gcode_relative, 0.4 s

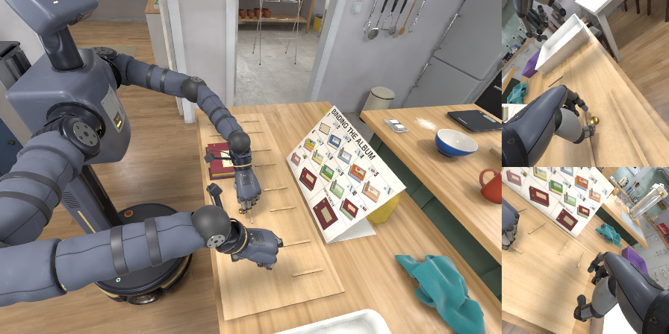R 478 -499 159, 0 0 -100, 100 1 0, 32, tips 16 15 108, 15 80 109, 6 44 75, -10 40 66, -21 39 60. L 493 -270 51, 0 1 -100, -12 99 1, 17, tips 15 -25 124, 15 -70 125, 6 -43 74, -9 -40 65, -21 -39 59. Base. Camera 369 -740 725, 21 68 -71, 97 -22 7

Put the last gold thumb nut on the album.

T1 G91 G1 X0.0 Y0.0 Z0.0 A0.0 B0.0 C0.0 S32.6
T2 G91 G1 X-0.7 Y1.2 Z-16.3
